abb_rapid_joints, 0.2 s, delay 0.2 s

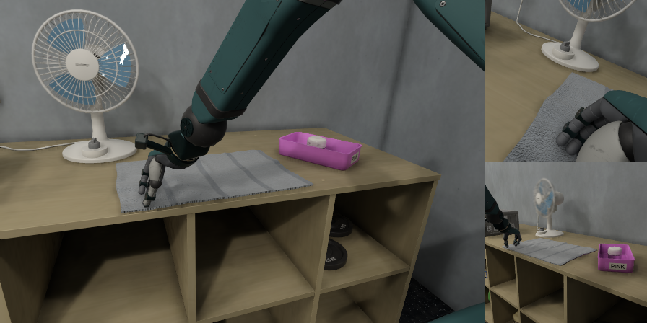R joints -26 38 101 -6 32, 634 311 699, 6 38 -92, 100 2 7, 33, tips 15 23 125, 21 71 125, 4 71 125. Torso joints 399. Camera 14 336 993, 88 -34 -34, -35 -94 4
MoveAbsJ [-25.8,38.5,101.4,-6.0,31.6], vmax, fine, tool0;
g_MoveTo 32.7;
Set_thumb [15.1,23.2,124.5];
Set_index [21.1,70.7,125.3];
Set_middle [4.2,71.1,125.2];
Set_torso [398.9];

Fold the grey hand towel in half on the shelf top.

MoveAbsJ [-25.7,39.0,101.4,-6.9,31.7], vmax, fine, tool0;
g_MoveTo 24.1;
Set_thumb [15.1,27.8,124.5];
Set_index [21.1,65.7,125.3];
Set_middle [4.3,66.1,125.1];
